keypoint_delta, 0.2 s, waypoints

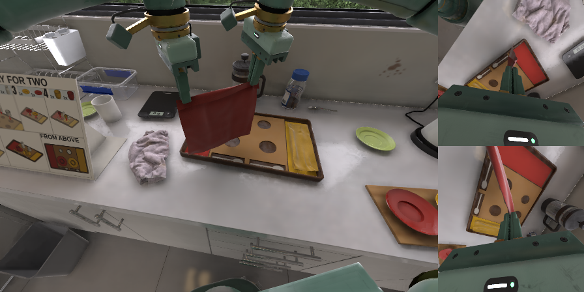R 90 194 411, -6 98 18, -44 -19 88, 2. L -78 196 330, 3 100 2, -45 0 89, 2. Base. Head -12 48. Camera 457, 0 74 67, 100 0 0

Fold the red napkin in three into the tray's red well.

R503501519493497510493498500 L510500500502499498502499508 B500500500 E501500
